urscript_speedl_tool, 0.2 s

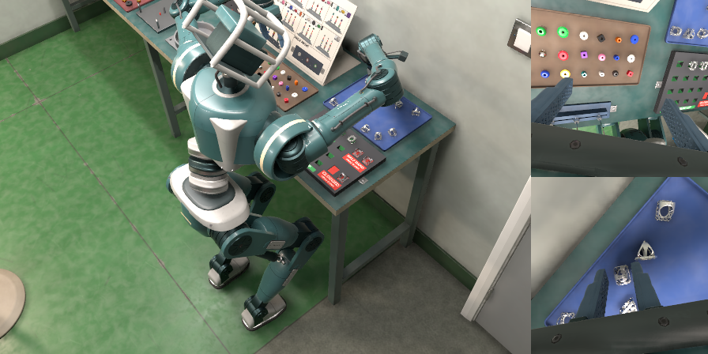R 343 1291 1385, 41 91 0, 3 -1 -100, 30. L -48 1146 1500, 20 94 -27, 50 -33 -80, 110. Base. Camera 1343, -5 78 62, 100 7 0

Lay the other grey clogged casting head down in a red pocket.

speedl(in_tool([-0.039, -0.002, 0.061, -0.03, -0.04, 0.04]), a=5) # right
rq_move(186) # right
speedl(in_tool([0.000, 0.000, 0.000, 0.00, 0.00, 0.00]), a=5) # left
rq_move(0) # left
set_base([0.000, 0.000, 0.00])
